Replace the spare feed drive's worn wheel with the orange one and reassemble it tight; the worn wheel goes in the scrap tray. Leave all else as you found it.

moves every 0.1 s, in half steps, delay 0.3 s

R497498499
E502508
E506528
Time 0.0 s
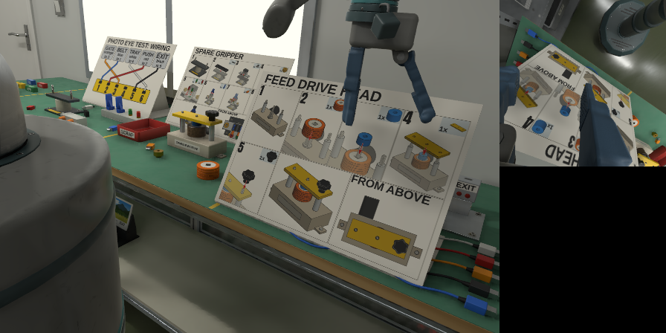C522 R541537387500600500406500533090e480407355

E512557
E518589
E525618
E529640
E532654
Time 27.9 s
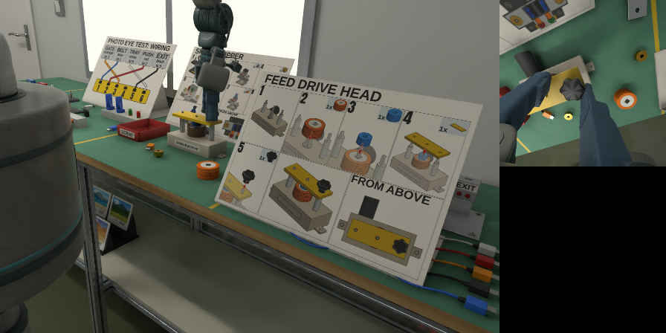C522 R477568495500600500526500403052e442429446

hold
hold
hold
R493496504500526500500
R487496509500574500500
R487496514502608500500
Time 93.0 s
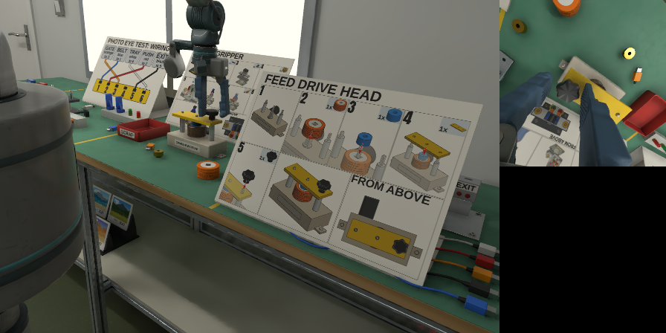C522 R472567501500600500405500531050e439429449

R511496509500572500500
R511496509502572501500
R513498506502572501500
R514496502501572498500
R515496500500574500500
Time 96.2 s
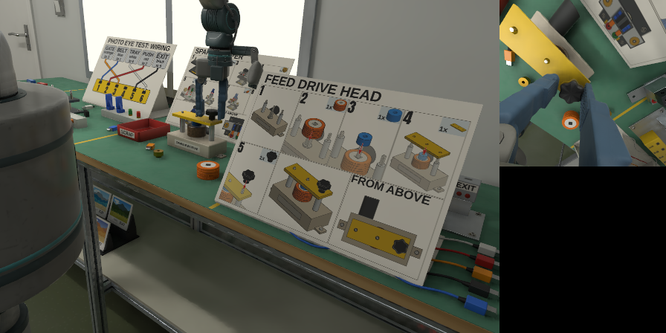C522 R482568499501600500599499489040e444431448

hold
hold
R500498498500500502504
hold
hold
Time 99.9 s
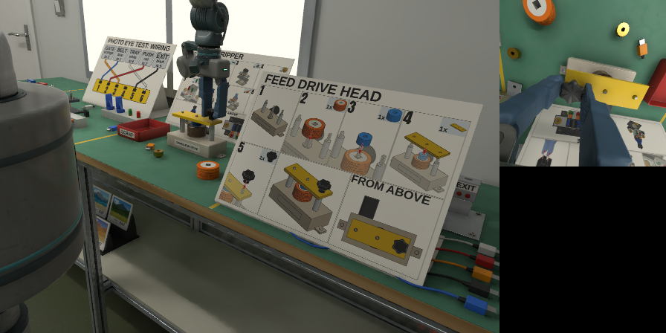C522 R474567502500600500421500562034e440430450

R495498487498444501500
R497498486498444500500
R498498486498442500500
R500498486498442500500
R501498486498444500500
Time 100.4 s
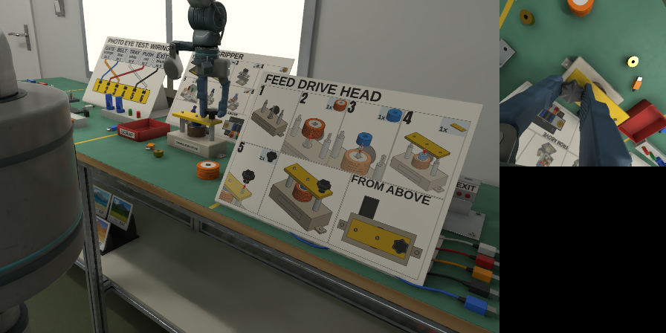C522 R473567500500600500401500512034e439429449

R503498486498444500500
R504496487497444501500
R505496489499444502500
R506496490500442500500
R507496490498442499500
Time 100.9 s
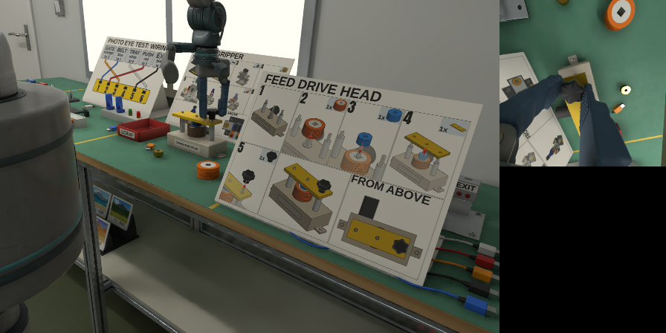C522 R473567498501600500409501459034e440428448

R508498491499444499500
R509500492500444500500
R509500492500444500500
R510498493499442498500
R510498494499442498500
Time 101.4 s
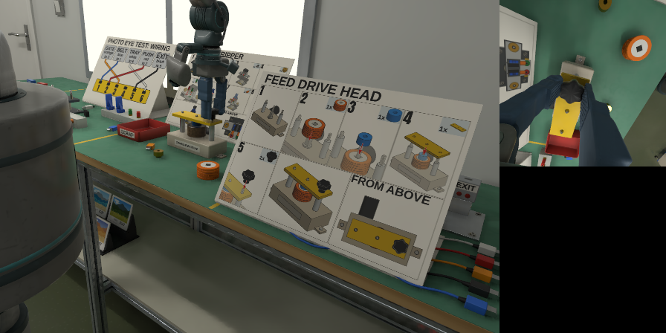C522 R474567496500600499439500421034e441428447

R509498495500444500500
R510496496500444500500
R510496497500444500500
R508496498500452498500
R506496499500460498500
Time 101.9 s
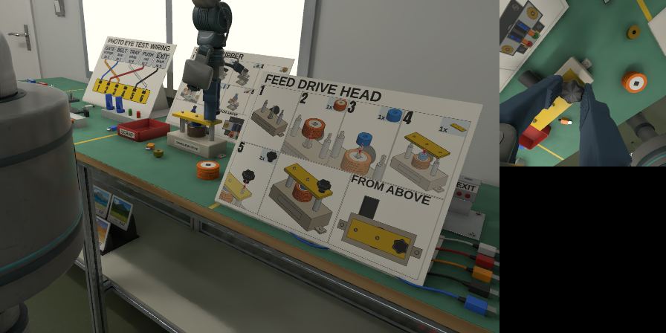C522 R477567495500600500495500400034e442428446

R504496499500470500500
R504496499500478500500
R503496499
R501494498
R501494498500500500500
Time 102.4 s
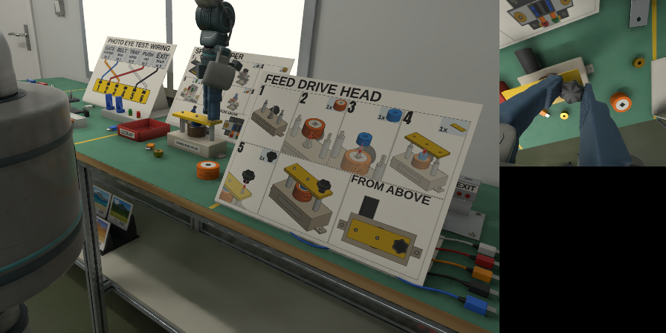C522 R478567495500600500534500406034e443429446

hold
hold
hold
hold
R499496497501500498490
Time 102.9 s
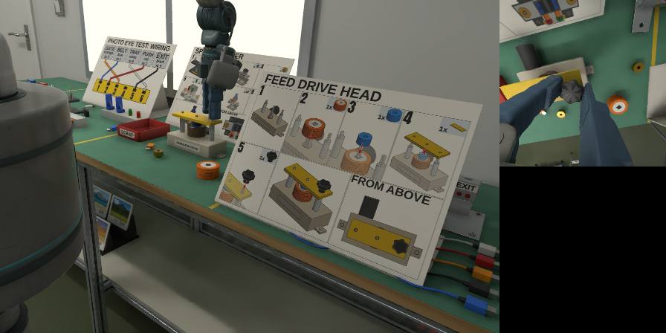C522 R479567495500600499541499409034e443429446

hold
R498494499
R500494500
R500492500
R501492498
R499492497
R499492497
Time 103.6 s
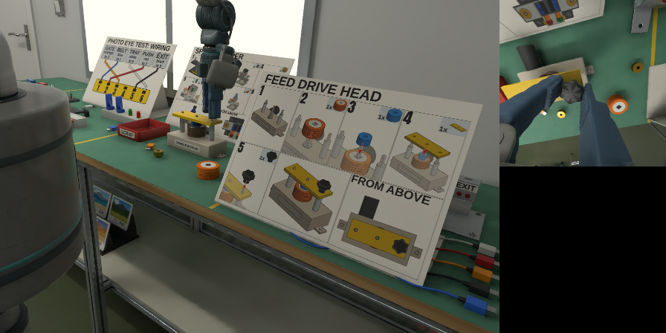C522 R479566495501600500541499409034e442428446

R499490497
R498490499
R498488499
R498486499
R499486497
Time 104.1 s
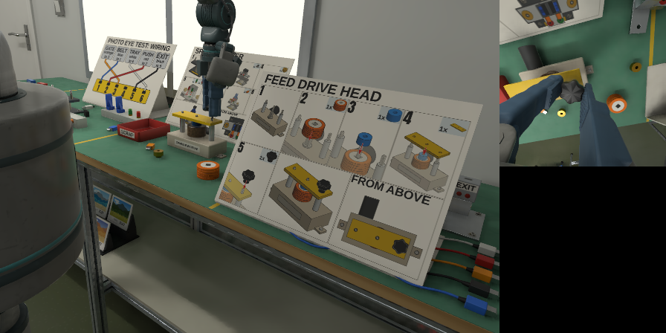C522 R479565495501600500541499409034e442427445

R499488497
R499490497
hold
hold
hold
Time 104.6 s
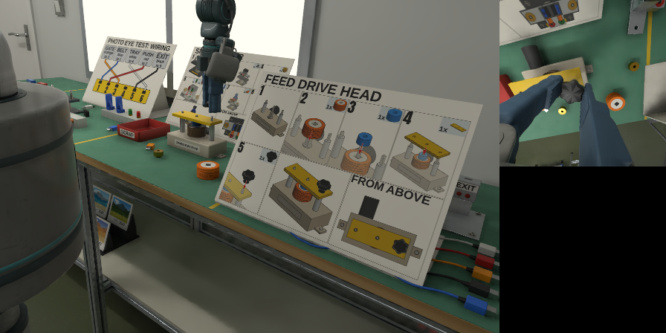C522 R479562495501600500541499409034e441426444

R494496493500508500500
R487492485500518500500
R479490478500526500500
R474490471499532502500
R474492471501536503500
R472496471500538502500
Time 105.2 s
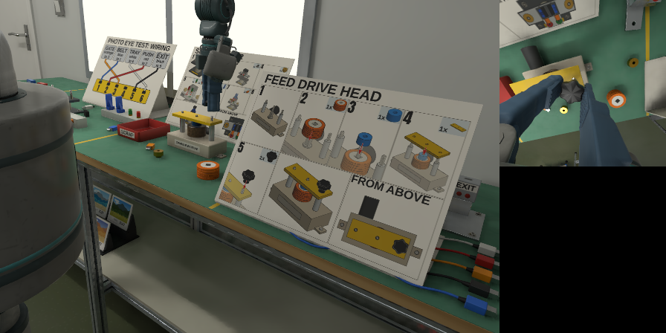C522 R478561494501600500535499406034e440424443

R472500471500538500500
R471504469500536500500
R471506467500536500500
R471506467500536502500
R470506467498536502500
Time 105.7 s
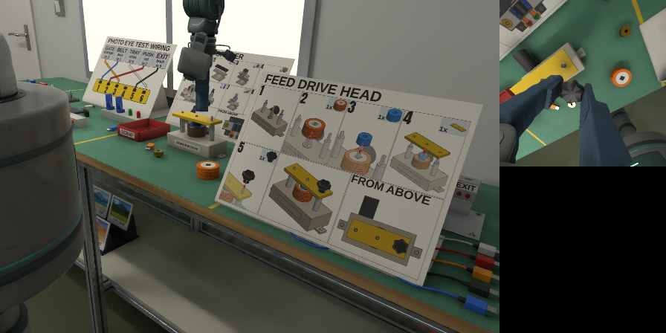C522 R471560487500600500502500400034e437419440

R472506469498536500500
R472508472500536500500
R472516473500536500500
R472534475500536500500
R474552479500534500500
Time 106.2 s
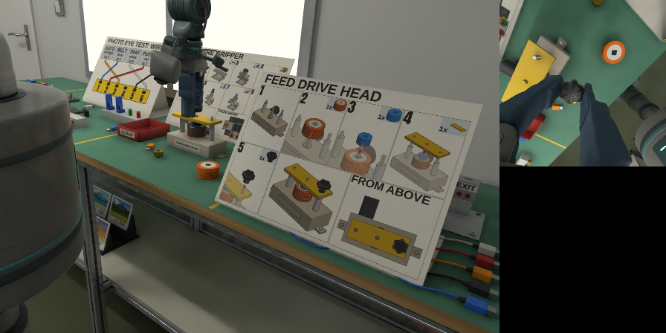C522 R463562479499600500468499405034e435416438

R485564486500522500500
R497568492
R502568496
R502566499
R500552497
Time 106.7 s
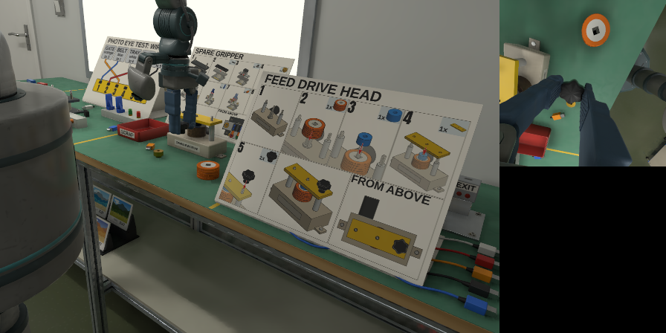C522 R457572473500600500442500418034e437421443

R500534497
R500516497
hold
hold
hold
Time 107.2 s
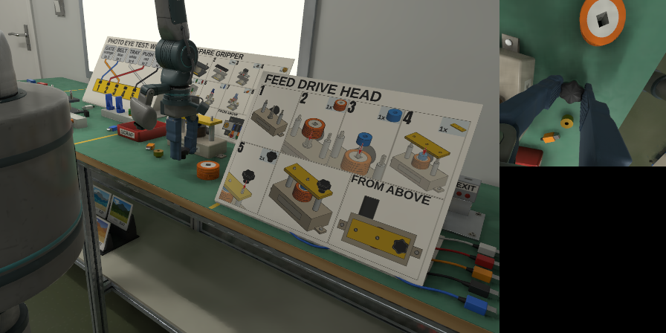C522 R458589473499600500441499419034e443434450

R500498500
R498500501500502500500
R497504500
R499504498
R499502498
R499502498
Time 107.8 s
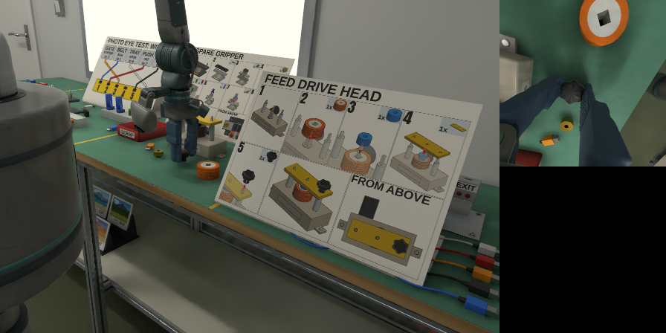C522 R458591473500600500441500419034e443435451

hold
R500500500
hold
R499500498
hold
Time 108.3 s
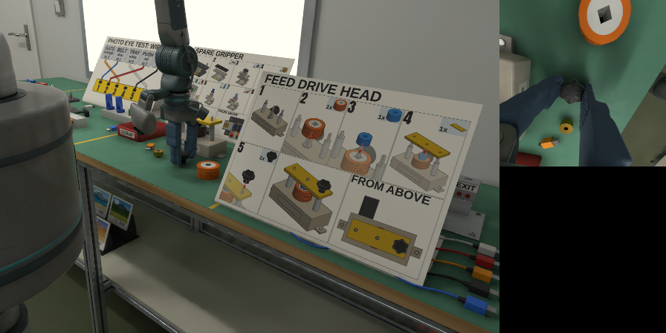C522 R458592473499600500441499419034e443436452

hold
R499498498
hold
R499500498
hold
R500500500
R502500499
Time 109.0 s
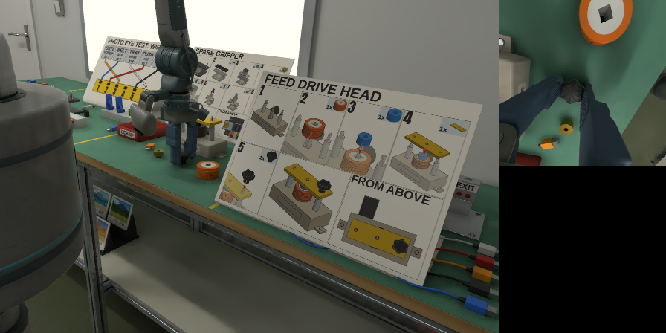C522 R458592473500600500441499419034e443436452

R500502497
hold
R499498498
hold
hold
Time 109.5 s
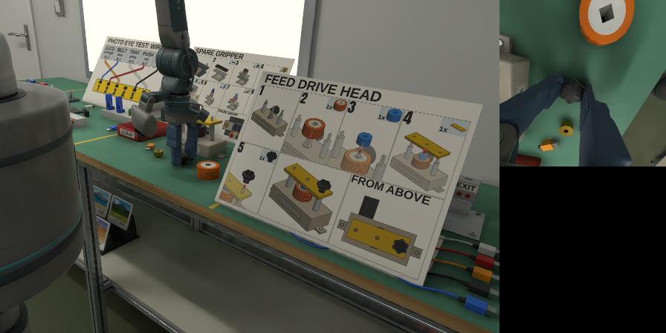C522 R458593473500600500441500419034e444437452

hold
hold
hold
R499498498500500500515
hold
R499498498500500500506
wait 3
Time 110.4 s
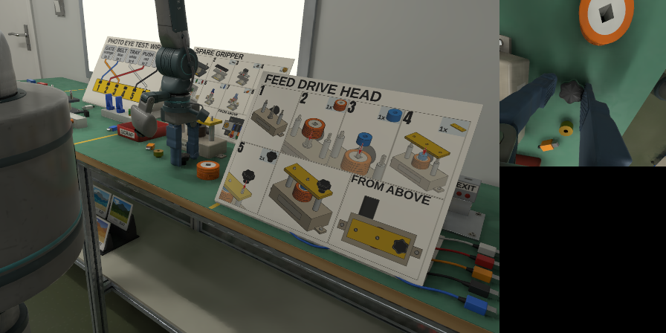C522 R458593473500600500441499419049e444437452

R499498498500500500504
hold
hold
hold
R499496498502500499504
R498496497
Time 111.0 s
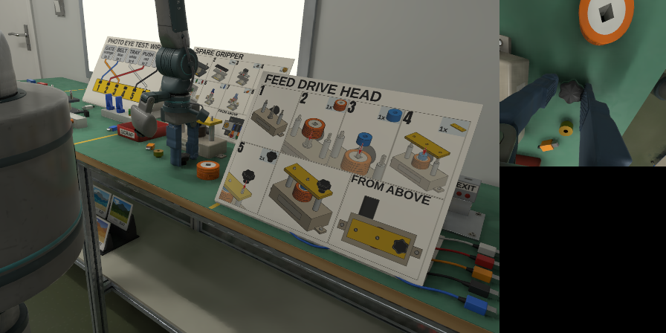C522 R458593473499600499441499419045e444437452

R495496494
R495490494
R498480497
R500468497
R500462497
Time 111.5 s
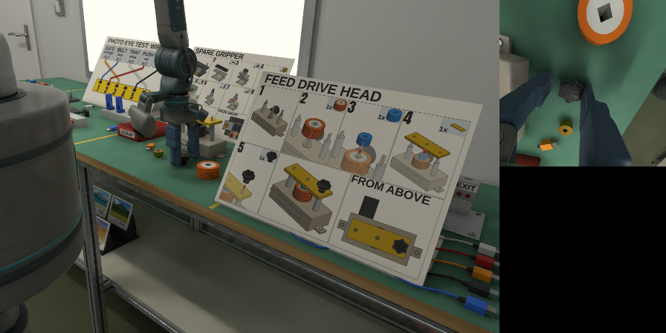C522 R458593473500600500441500419050e444436452

R499472498
R498488497
hold
hold
R498484501
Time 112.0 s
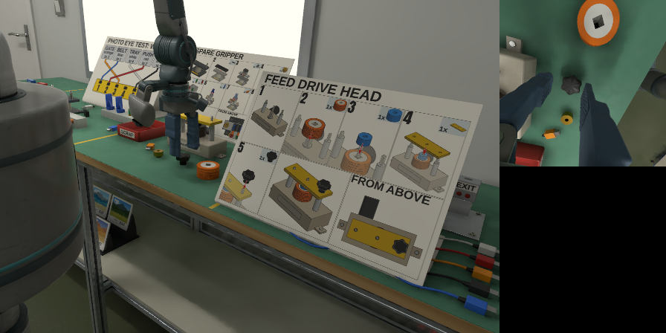C522 R457586472500600500441500419050e441431449

R498468504500498500504
R499450508
R499438513500500500509
R499436523
R498442531498500501506
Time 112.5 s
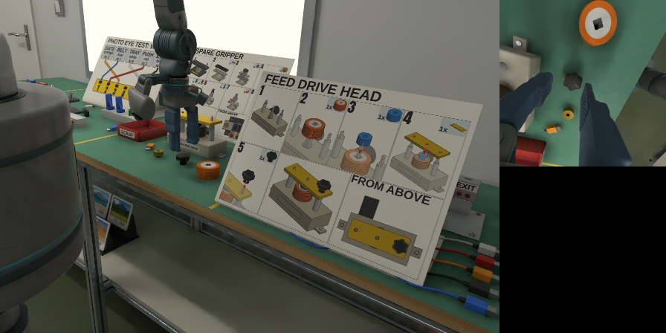C522 R457582473500600500441500419053e440428447

R498450541
R501458549
R504472556
R507484564502500499503
R512492568
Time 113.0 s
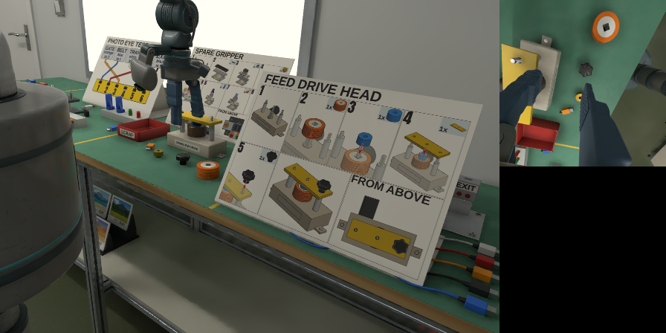C522 R457567481500600499441499419065e434419442

R514494564
R509494550
R506494535
R503494518
hold
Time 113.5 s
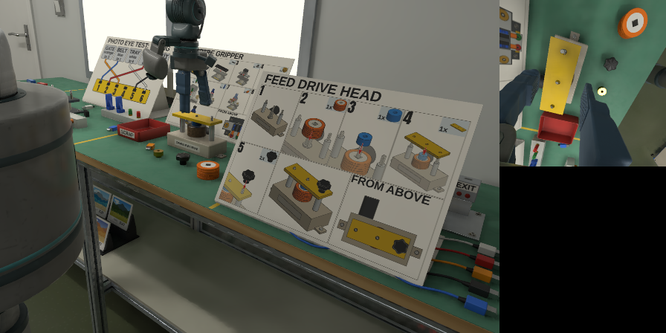C522 R460564497500600499441499419068e432423447

hold
hold
hold
R500498497
hold
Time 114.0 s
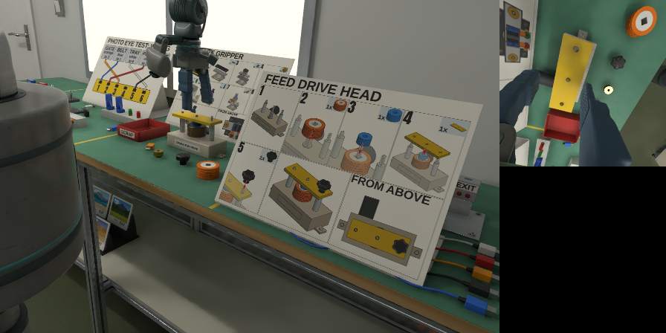C522 R460563502500600500441500419068e432425449

R500498497
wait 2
R500504497
R502510496500500500497
R502516496
R502520496500500500495
R502522496
R501524494
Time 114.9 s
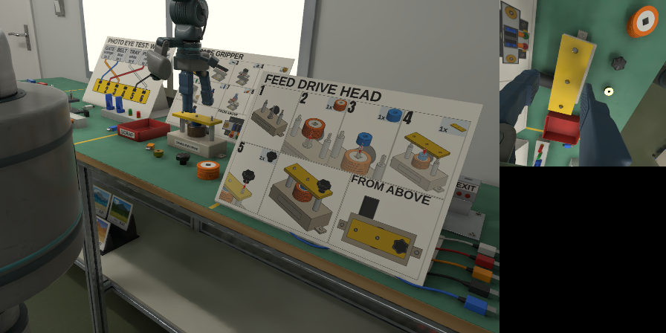C522 R461565502500600500441500419067e432425450

R499520496
R500512497
R499504498
hold
hold
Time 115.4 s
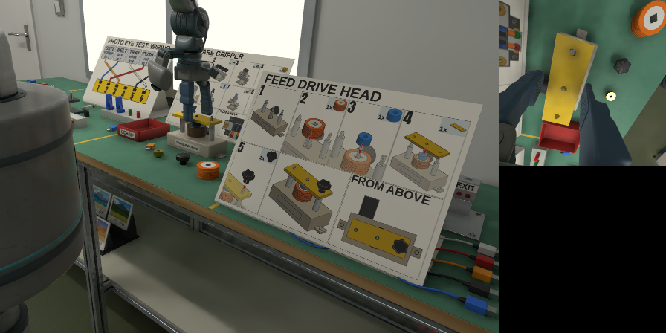C522 R461571501500600500441500419063e434429452

hold
R500498497500500500497
R502498499501502502496
hold
R503498500
hold
R500498500
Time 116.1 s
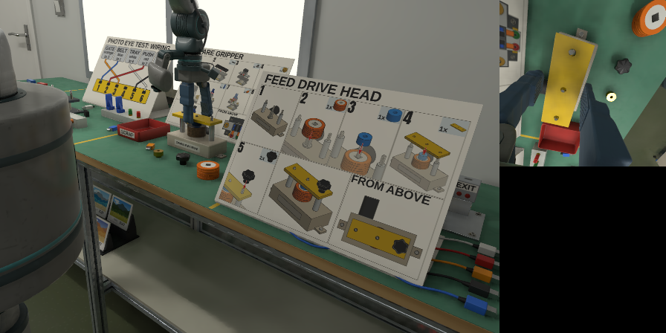C522 R461572502499600500441500419059e435430452

hold
R499498498
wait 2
R500498497502500499493
hold
R499496498500500500500
hold
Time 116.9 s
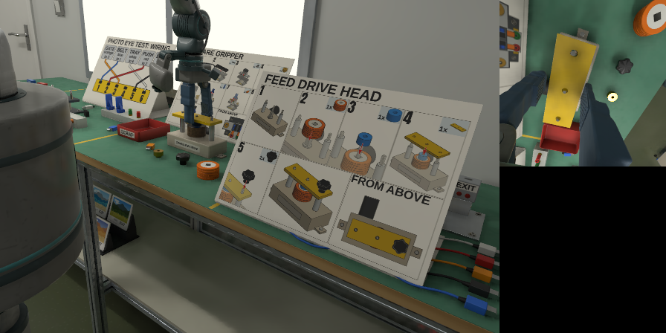C522 R462572502499600500441500420059e435430453

R499498498500500500495
hold
hold
hold
hold
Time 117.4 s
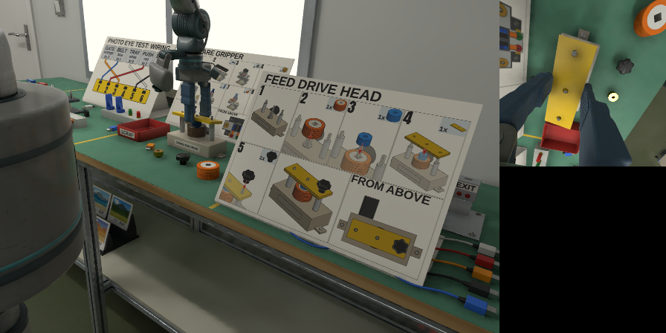C522 R462571502500600501441501420048e435430452

R496504495497500502494
hold
hold
hold
hold
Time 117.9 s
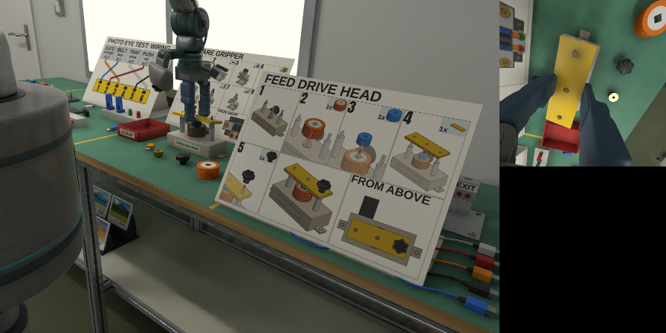C522 R462571502501600502441502419043e435429452

hold
hold
hold
R499498498500500500500
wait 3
R499498498500500500500
hold
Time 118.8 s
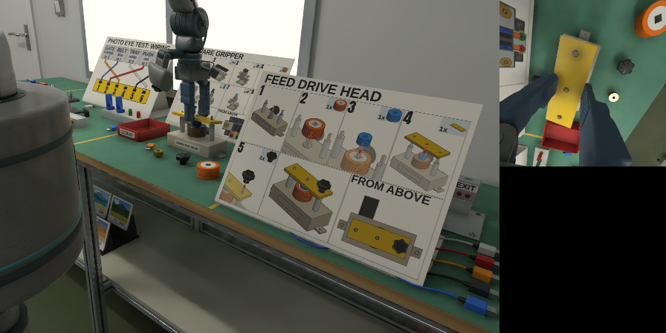C522 R462571502501600502441503419042e434429452

hold
hold
R499498498500500500512
hold
hold
hold
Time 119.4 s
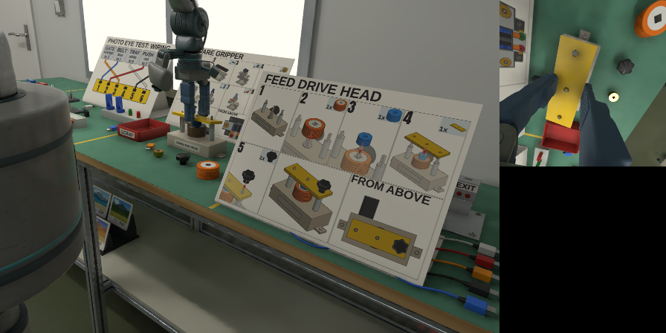C522 R462571502501600502441502419042e434429452

R500498497500500500510
R498502494498500501500
R497504492498500504500
R495504494
R496500495498500501500
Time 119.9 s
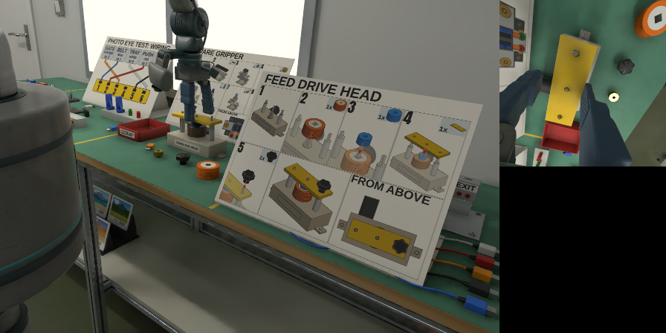C522 R462571502501600502441502419064e434429452

hold
R499498498500500500503
R499498498500500500503
hold
hold
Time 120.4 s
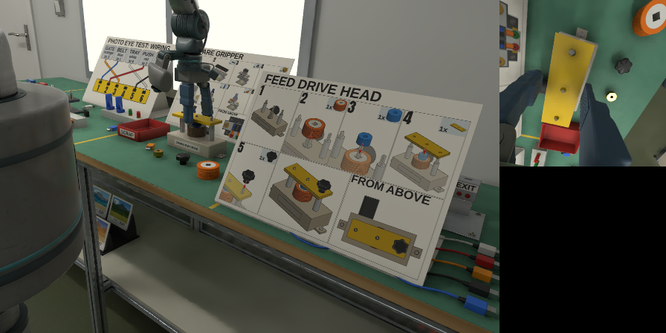C522 R461572502499600500441500419064e435430452

hold
R505498494
R512498489
R518498484
R521500482502502499500
R525500479
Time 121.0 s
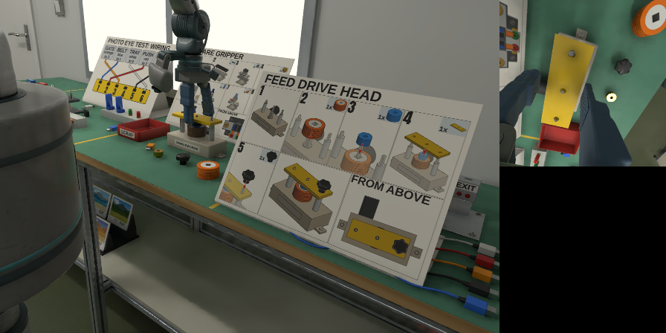C522 R462572501499600500441500419067e435430452

R525502477500500500497
R523508478
R521514482
R515514486
R510510490500500497500
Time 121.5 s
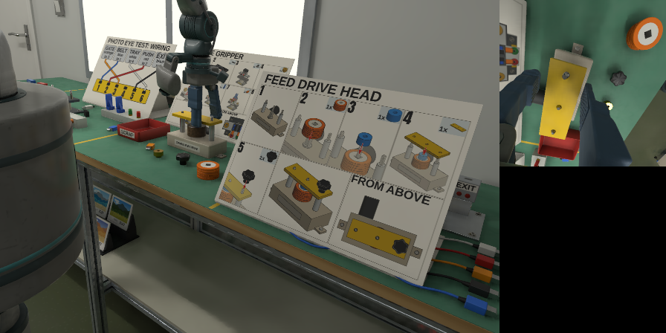C522 R468573496500600500440500420064e439430450

hold
hold
hold
R499498498
hold
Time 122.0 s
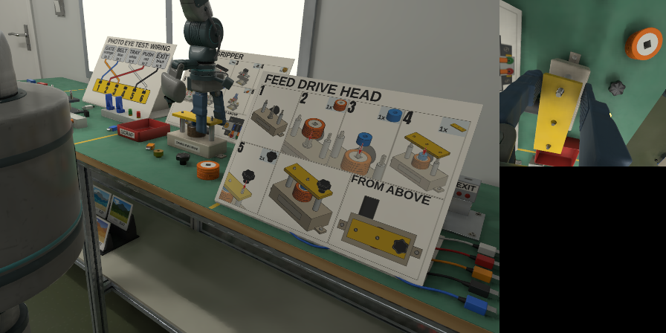C522 R471576494500600500441501420064e442432450

R500498500
R498498501500500500497
R498498501
R498498501498500501496
R501498502
R502498503
R501498502
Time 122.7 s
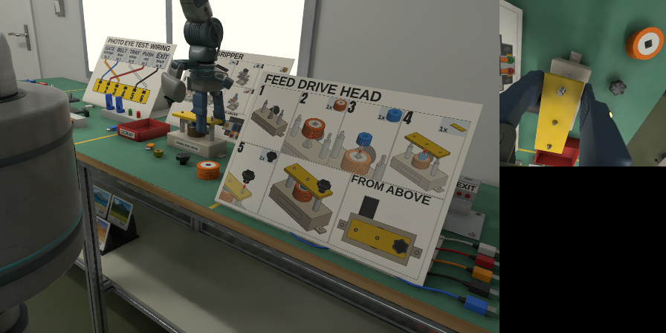C522 R471576494500600500441500420060e442432450

R500498503
hold
hold
hold
R500498497500500500493
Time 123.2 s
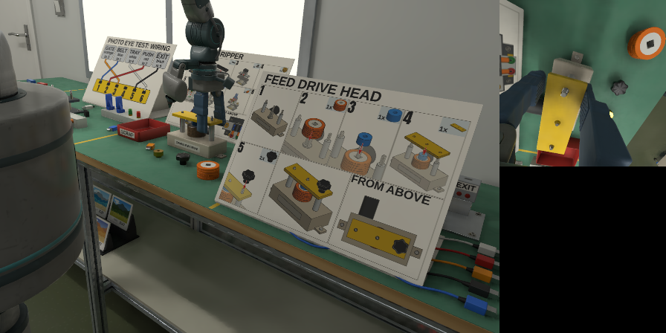C522 R472577495500600500441500420060e442433451

hold
hold
hold
R499496498500500500494
hold
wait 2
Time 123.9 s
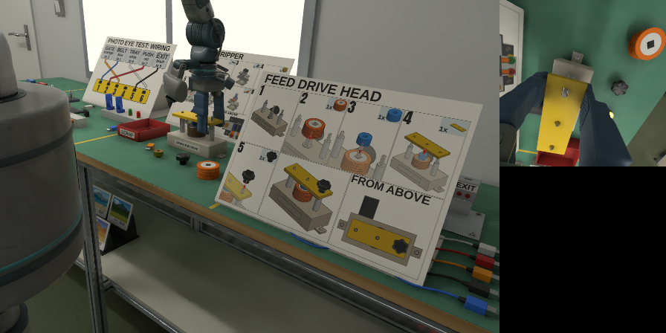C522 R472577495500600499441499420053e442433451

R499498498503500500490
hold
R499496498500500500500
hold
hold
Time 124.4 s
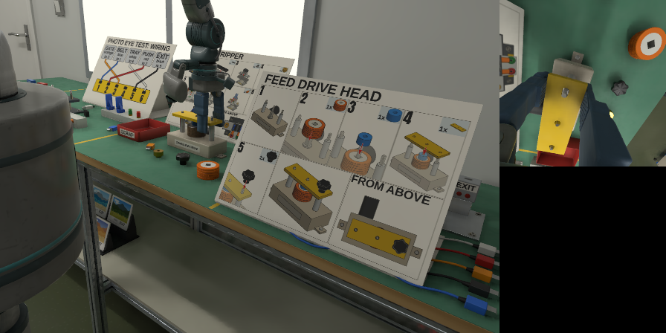C522 R472577495500600500441500420052e442433451

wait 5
R497496500
hold
hold
hold
R497494500
R496494498
R496494498
R497492500
R497492500
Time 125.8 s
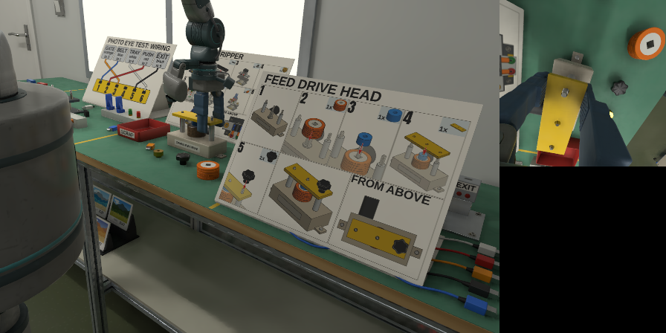C522 R472576495500600499441499420052e442433451

R497490500
hold
R497492500
R497490500
R497490500
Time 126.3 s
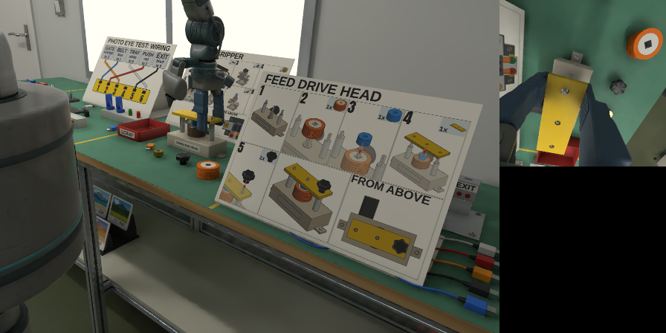C522 R472575495500600499440499420052e442432450

R497490500
R496492498
R496492498
R496492498
R496488498
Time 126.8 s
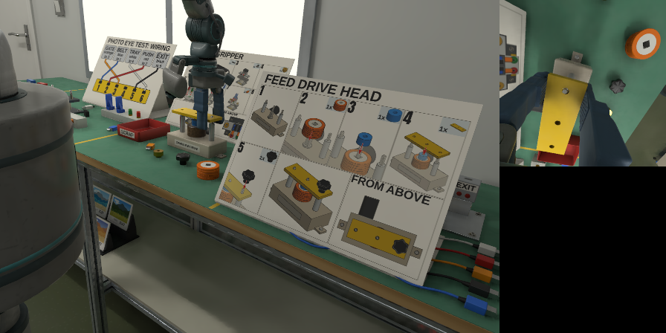C522 R472574495500600499440499420052e441431450

R497486500
R497486500
R497486500
R497486500
R497486500
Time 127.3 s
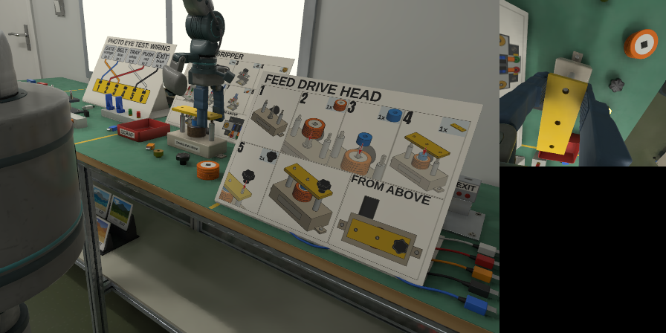C522 R472572495500600499440499420052e441430449

R499486498
R500486497
R500486497
R499486498
R498488497
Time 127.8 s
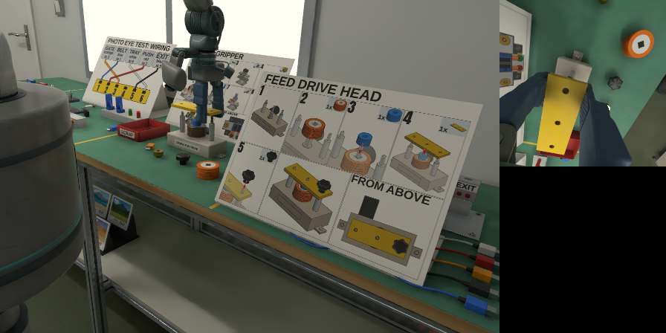C522 R471570495500600499441499419052e440429448

R498490497
hold
hold
hold
hold
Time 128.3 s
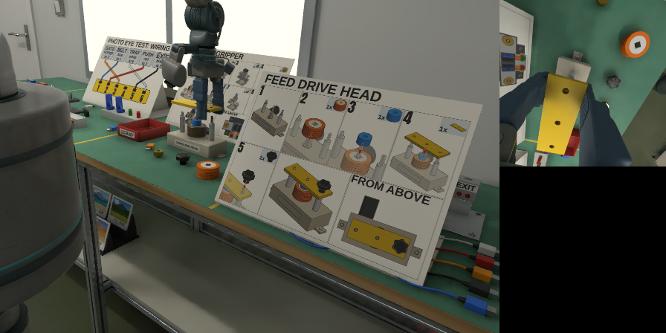C522 R471567495500600499441500420052e439427447

hold
R487494490503504500500
R475490479503508500500
R460484470503512500500
R450482465500514500500
R450490471500520500500
R454498481500524503500
R458504485500526503500
